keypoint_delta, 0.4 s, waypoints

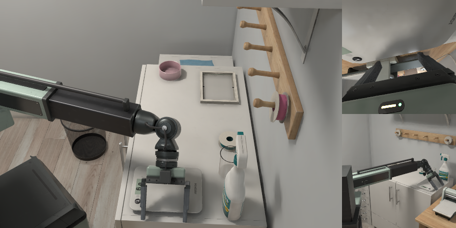R -21 966 610, -5 70 -71, 100 1 -6, 110. Camera 992, 0 68 74, 100 0 0

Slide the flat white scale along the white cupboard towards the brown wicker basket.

R502501544500504504500504505
